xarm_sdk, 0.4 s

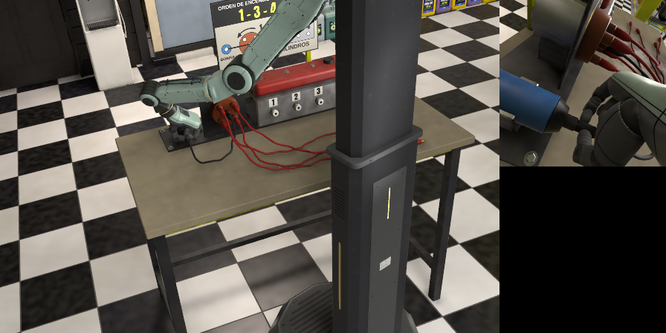R 585 231 54, 21 7 -97, -33 -94 -14, 2, tips 19 41 128, 26 70 131, 8 54 76, -14 51 67. Base. Camera -1036 963 1074, 71 -43 -55, -57 -82 -9
arm.set_servo_cartesian([585.5, 231.2, 54.4, -172.0, -10.1, -20.6])
arm.set_gripper_position(13)
arm.move_thumb(18.7, 40.9, 127.9)
arm.move_index(25.6, 70.0, 130.9)
arm.move_middle(8.1, 53.5, 76.1)
arm.move_ring(-14.2, 51.4, 66.9)
base.move(0.0, 0.0, 0.0)

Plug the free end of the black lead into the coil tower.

arm.set_servo_cartesian([580.3, 231.9, 52.3, -171.9, -9.9, -20.4])
arm.set_gripper_position(0)
arm.move_thumb(23.6, 52.9, 123.0)
arm.move_index(27.2, 56.5, 123.6)
arm.move_middle(8.1, 53.6, 76.0)
arm.move_ring(-14.3, 51.4, 66.9)
base.move(0.3, 0.0, 0.0)
